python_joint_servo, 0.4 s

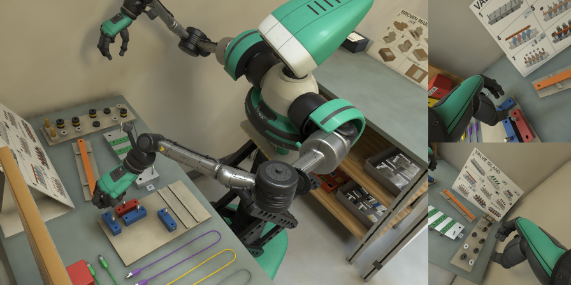R joints 29 67 18 110 73 -98 7, 447 -428 1123, 1 1 -100, 99 10 1, 30, tips 15 24 124, 24 69 125, 6 69 125, -10 40 66, -21 39 59. L joints 99 22 -99 82 58 -68 74, 618 26 952, 0 -1 -100, -100 -7 0, 32, tips 15 -23 124, 24 -70 125, 7 -70 125, -10 -40 66, -21 -39 59. Torso joints 259. Base. Camera 800 638 1801, -46 -57 -68, -85 50 16
right.servo_j([0.502, 1.163, 0.307, 1.912, 1.274, -1.707, 0.130])
right.gripper.move(0.030)
right.move_thumb(0.015, 0.024, 0.124)
right.move_index(0.024, 0.069, 0.125)
right.move_middle(0.006, 0.069, 0.125)
right.move_ring(-0.010, 0.040, 0.066)
right.move_little(-0.021, 0.039, 0.059)
left.servo_j([1.726, 0.378, -1.723, 1.431, 1.012, -1.191, 1.286])
left.gripper.move(0.032)
left.move_thumb(0.015, -0.023, 0.124)
left.move_index(0.024, -0.070, 0.125)
left.move_middle(0.007, -0.070, 0.125)
left.move_ring(-0.010, -0.040, 0.066)
left.move_little(-0.021, -0.039, 0.059)
torso.move(0.259)
base.move(0.000, 0.000, 0.000)

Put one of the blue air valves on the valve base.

right.servo_j([0.500, 1.162, 0.307, 1.912, 1.273, -1.707, 0.129])
right.move_ring(-0.010, 0.041, 0.066)
right.move_little(-0.022, 0.039, 0.059)
left.servo_j([1.713, 0.382, -1.741, 1.383, 0.992, -1.233, 1.382])
left.move_middle(0.007, -0.069, 0.125)
